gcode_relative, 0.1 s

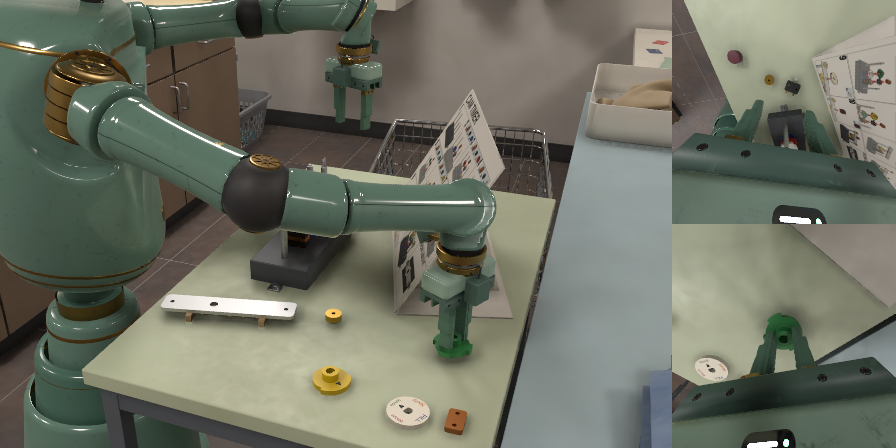R 565 -444 36, 0 0 -100, 88 47 0, 23. L 544 92 201, 0 0 -100, 56 -83 0, 56. Base. Camera 189 -1278 662, 20 87 -44, 97 -23 0

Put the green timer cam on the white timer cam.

T1 G91 G1 X-0.4 Y-0.6 Z9.5 A0.0 B0.0 C0.3 S11.6
